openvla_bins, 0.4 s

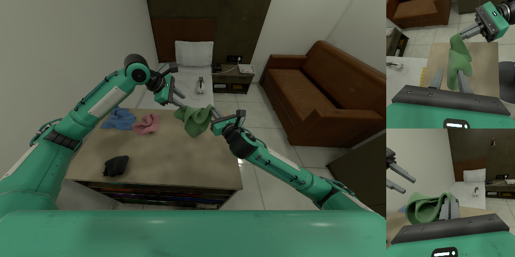R 94 -77 580, -37 -66 66, 93 -28 24, 3. L -48 -118 551, 59 30 75, -6 94 -33, 36. Base. Head 0 50. Camera 1505, 0 -64 -77

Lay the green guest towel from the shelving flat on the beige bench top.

129 128 128 128 128 128 1 128 128 128 128 128 128 161 128 128 128 128 128
